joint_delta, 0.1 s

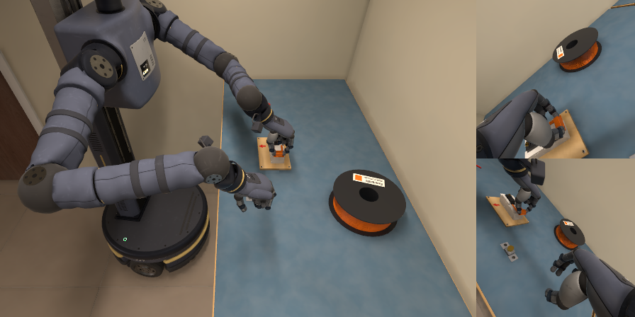R joints 36 78 -33 102 88 -59 -13, 514 -399 123, 0 0 -100, 87 50 0, 32, tips 15 23 124, 24 71 126, 7 70 126, -10 40 66, -21 39 59. L joints 64 -10 -70 70 20 -93 74, 578 -137 72, 0 1 -100, -99 -13 0, 8, tips 15 -31 124, 15 -62 125, 7 -45 63, -10 -43 56, -22 -42 51. Torso joints 631. Base. Camera 533 -863 729, -9 72 -69, 99 13 1

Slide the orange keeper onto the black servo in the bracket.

R499500500500501501499500t500499500i500500500m500500500r500500500l500500500 L500502494500504506503492t502481493i503517494m500500500r500500500l501501501 B500500500
